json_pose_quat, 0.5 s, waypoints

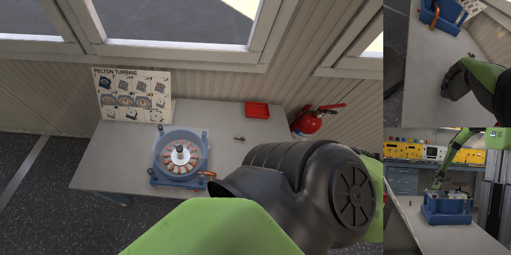R 6 -483 17, 0 0 -100, 98 20 0, 18, tips 15 29 124, 23 61 125, 6 62 125, -10 42 57. Base. Head -37 57. Camera 105 -43 818, 43 -33 -84, -61 -80 0
{"arm": {"position": [0.006, -0.483, 0.017], "rotation": [0.001, 0.634, 0.774, 0.000], "gripper": 0.018, "thumb": [0.015, 0.029, 0.124], "index": [0.023, 0.061, 0.125], "middle": [0.006, 0.062, 0.125], "ring": [-0.010, 0.042, 0.057]}, "base": [0.000, 0.000, 0.000], "head": [-0.651, 1.001]}

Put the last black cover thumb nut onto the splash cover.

{"arm": {"position": [0.006, -0.483, 0.030], "rotation": [-0.003, 0.636, 0.772, -0.001], "gripper": 0.003, "thumb": [0.017, 0.049, 0.118], "index": [0.022, 0.053, 0.122], "middle": [0.005, 0.051, 0.120], "ring": [-0.010, 0.041, 0.057]}}
